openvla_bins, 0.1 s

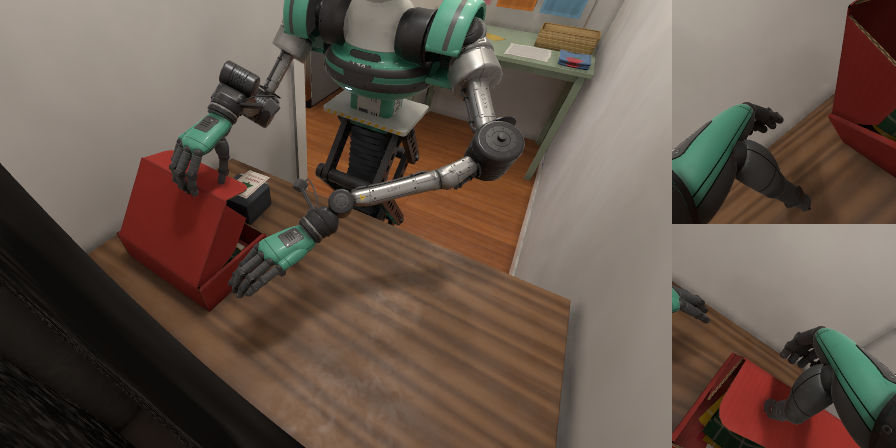R -266 -83 692, -17 84 51, -49 38 -79, 60, tips 15 9 124, 21 84 125, 4 84 125, -12 85 121, -28 87 109. L -155 108 682, -45 76 47, 66 -8 75, 96, tips 15 12 123, 21 -106 124, 4 -106 126, -13 -107 122, -28 -104 102. Base. Camera 694, 4 -71 -70

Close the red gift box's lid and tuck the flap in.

128 128 128 128 128 128 160 128 128 128 128 128 128 128 128 128 128 128 128 128 128 128 120 136 128 127 138 131 255 128 128 128 128 128 128 128 128 128 128 128 128 128 128 128 128 128 128
